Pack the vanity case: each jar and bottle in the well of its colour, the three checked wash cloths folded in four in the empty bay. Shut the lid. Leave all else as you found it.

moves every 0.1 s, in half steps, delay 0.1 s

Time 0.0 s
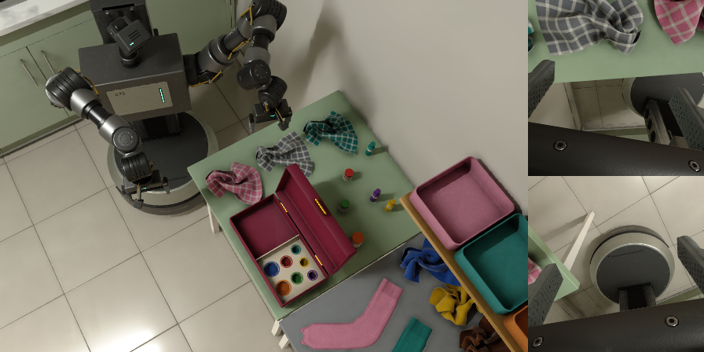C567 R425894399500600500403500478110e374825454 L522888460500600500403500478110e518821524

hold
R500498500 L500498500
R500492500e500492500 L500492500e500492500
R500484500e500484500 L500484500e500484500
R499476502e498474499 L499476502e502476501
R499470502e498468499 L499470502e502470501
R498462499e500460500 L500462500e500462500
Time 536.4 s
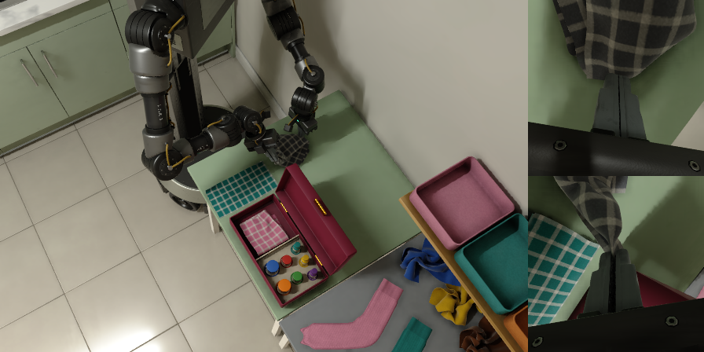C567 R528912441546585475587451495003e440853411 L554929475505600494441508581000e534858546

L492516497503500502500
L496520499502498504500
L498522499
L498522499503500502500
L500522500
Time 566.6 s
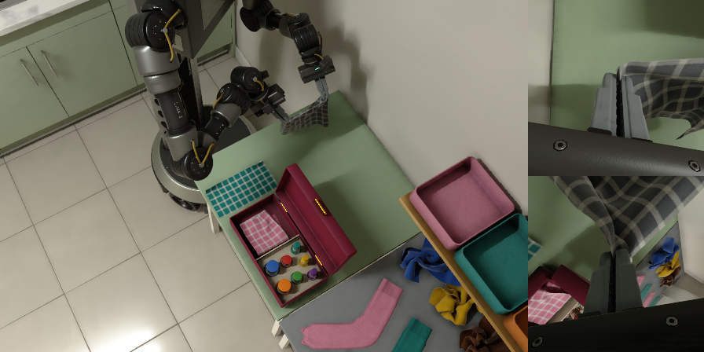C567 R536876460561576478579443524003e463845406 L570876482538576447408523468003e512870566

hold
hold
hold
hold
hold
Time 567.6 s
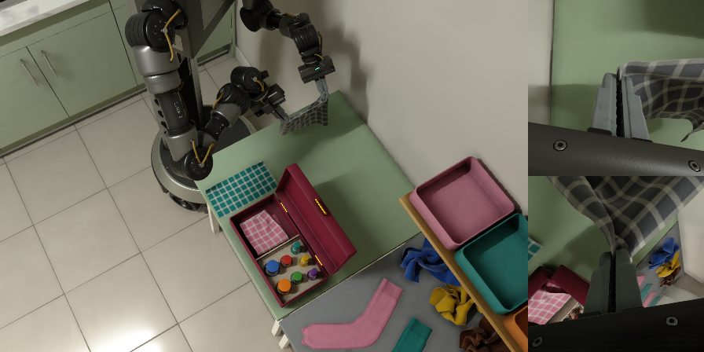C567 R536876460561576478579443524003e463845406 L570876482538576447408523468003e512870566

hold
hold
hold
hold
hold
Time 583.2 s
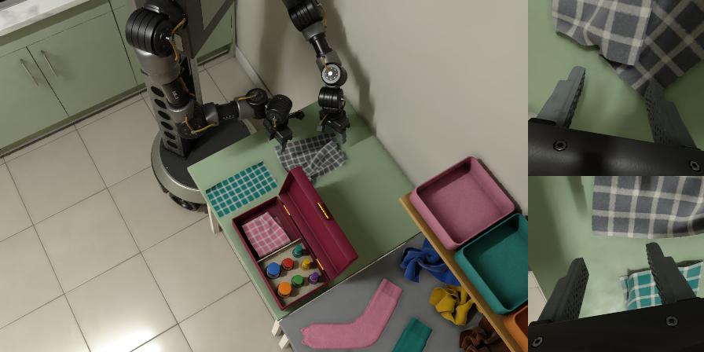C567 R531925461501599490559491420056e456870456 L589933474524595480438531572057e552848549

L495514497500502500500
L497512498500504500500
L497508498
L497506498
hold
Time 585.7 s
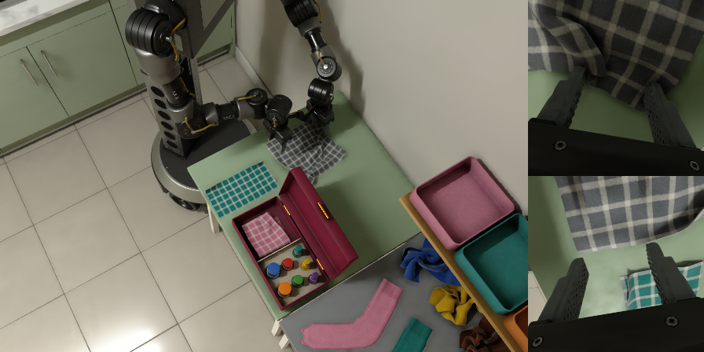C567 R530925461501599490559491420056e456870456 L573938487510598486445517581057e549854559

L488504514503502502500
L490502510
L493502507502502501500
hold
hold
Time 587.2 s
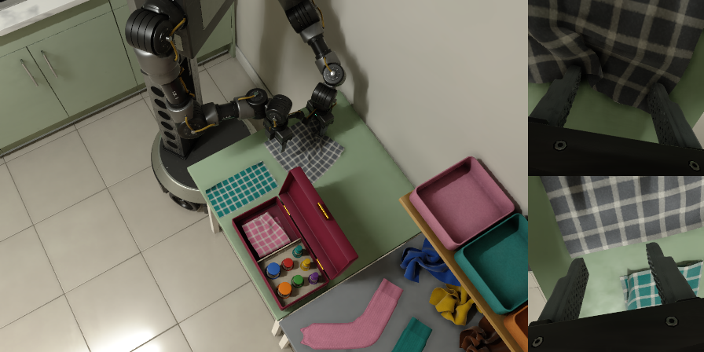C567 R530925461501599490559491420056e456870456 L571940490500600499445501584070e550850549

L505502493500500500508
L506502492
L506502492500500500507
L505502493
L505502493498500499507
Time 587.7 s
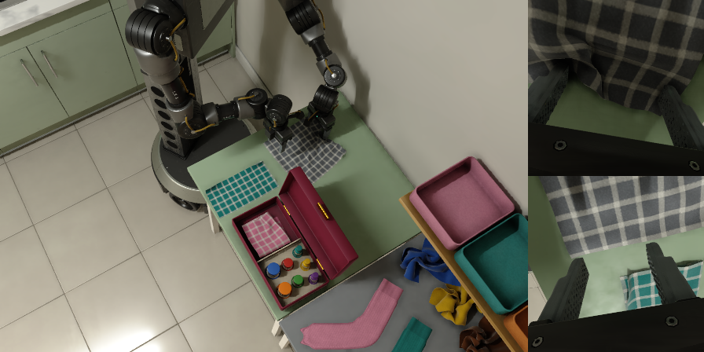C567 R530925461501599490559491420056e456870456 L572940488500600500445500584086e550848546

L505500493
L505502493500500500507
R500500500 L506502492
L506500492499500497507
L506502492
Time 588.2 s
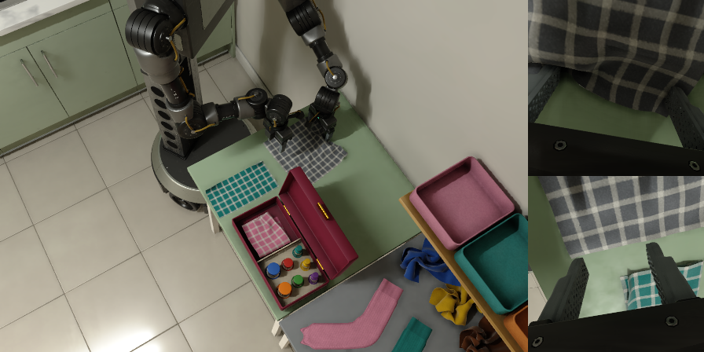C567 R530925461501599490559491420056e456870456 L573940486500600500445500584106e550847543

L503502495500500500500
hold
L504502498
hold
hold
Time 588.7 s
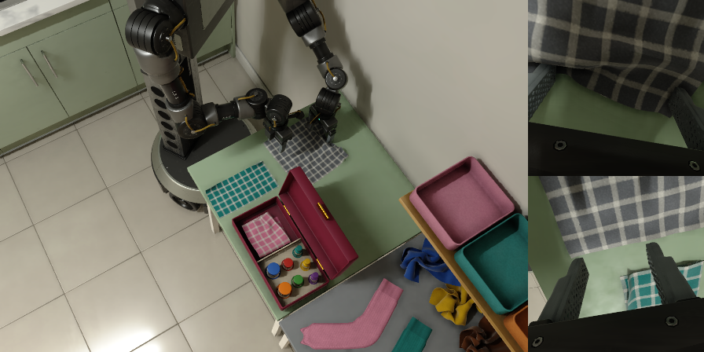C567 R530925461501599490559491420056e456870456 L574940485500600500445500584108e550845542

hold
L500498500
R499502502 L500496500
R496502502502502501500 L500490500
R495504504 L500484500
R494506505503502502500 L499480502
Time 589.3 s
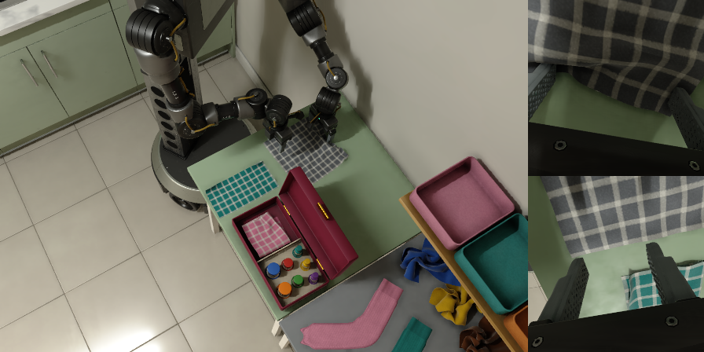C567 R530925462501600490559492420056e456870457 L574938485500600500445500584108e551846542

R493508507503502502500 L499478504500500500489
R491508506503504502500 L499480509
R491508506503504502500 L495482514499500502476
R492510509503504502500 L494488520
R490512510503504502500 L494490523499502502486
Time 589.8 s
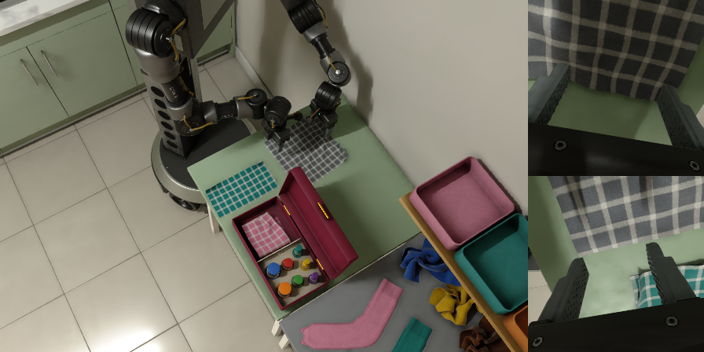C567 R528927463498600493557496418056e455871459 L573933488500600499445500584084e552847547

R490514510503504502500 L493494524
R490512508503504502500 L493494527499500502491
R491510506503502502500 L494494523
R494508505503502502500 L496496519500502500497
R495506504 L496498512
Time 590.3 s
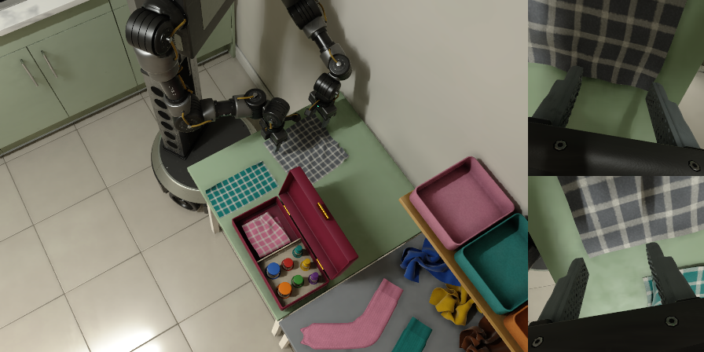C567 R526930465496600496555499416056e454871463 L572932493499600498446501584062e552851554

R496504502 L498498506
hold
hold
hold
R502502501500500500505 L499502502
R501504503 L499504502
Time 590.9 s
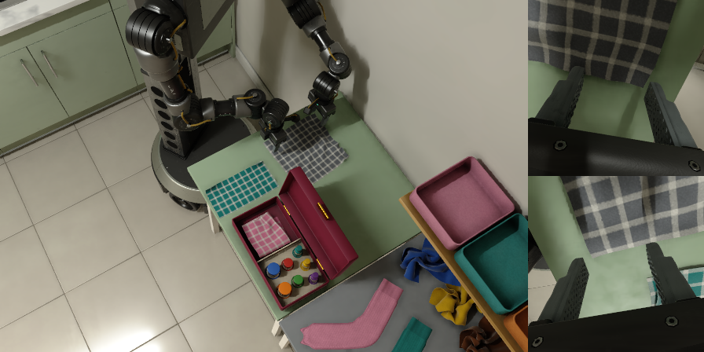C567 R525931466496600497554500416056e453871464 L571931495499600499447501585058e551852556

R501506503498502499500 L498508503
R499510504498502499497 L497510505498502499500
R499514504497502498500 L495514507497504498500
R499516504 L495518507495504497500
R499518504497502498500 L495518507
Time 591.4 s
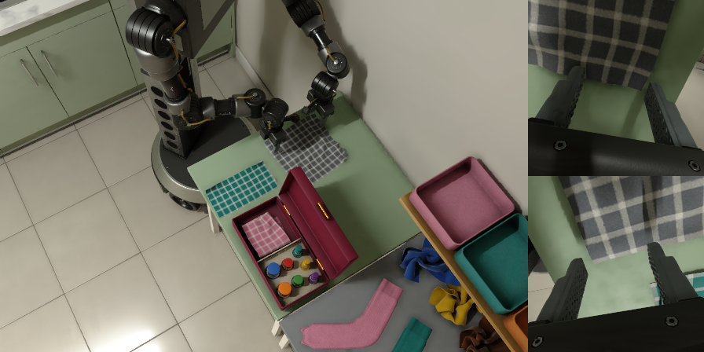C567 R525934467497600496553498415058e453871465 L571934496500600497448503585058e551853558

R501518503497502498500 L497518505496502499500
R501518503 L498518503
R501516503498500499500 L498518503498502499500
R501514503e506500516 L499514502
R500510500 L500510500
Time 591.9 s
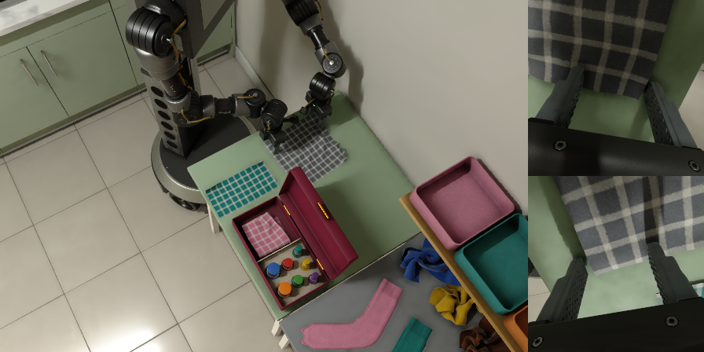C567 R525938468498600494552496415058e453872468 L570939497501600495450505586058e550854561

R500508500 L498506499
L498506499
R500502500
L500504500500500500497
L500504500500500500496
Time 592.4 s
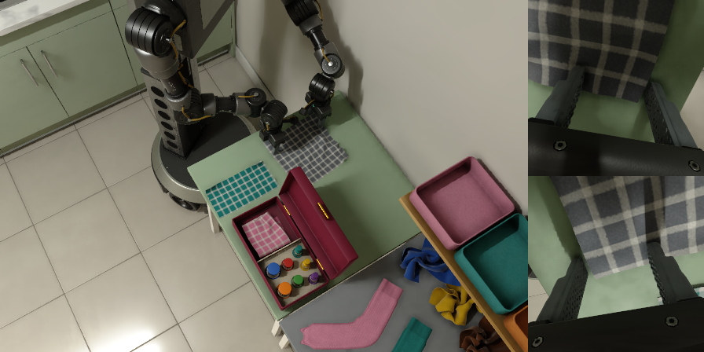C567 R525939468498600494552496415058e454871470 L570940497501600495450505586058e550854560

hold
L501502498497500501503
hold
hold
R500502500500500500495 L501504498498500499495
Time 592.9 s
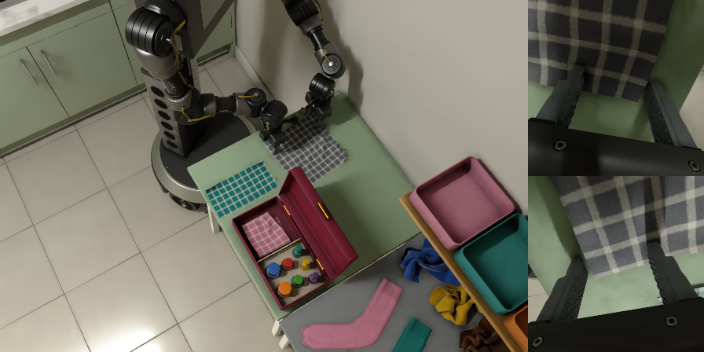C567 R525939468498600494552496415058e454871470 L570940497501600495450505586058e550854560

hold
hold
hold
hold
R501502498500500500495 L502504497498500499493
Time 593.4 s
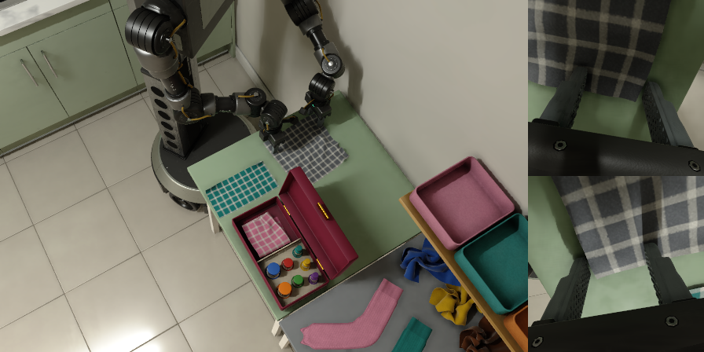C567 R525939468498600494552496415053e454871470 L569940498501600496450504586054e550854560

hold
L502504497
hold
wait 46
R501502498498500499494 L502504497497500501493
hold
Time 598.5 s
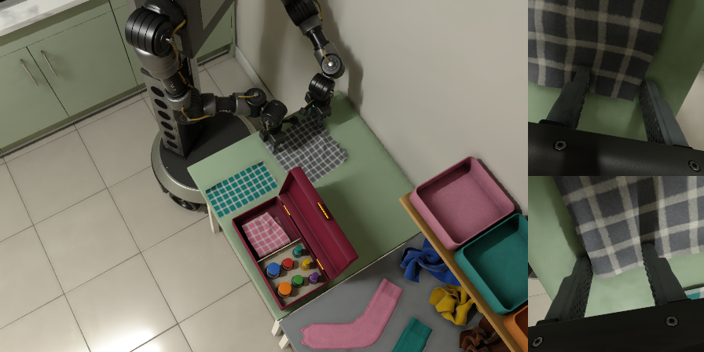C567 R525939468498600494552496415048e454871470 L569940497501600496449504586048e550854560

hold
hold
R501502498500500500497
hold
hold
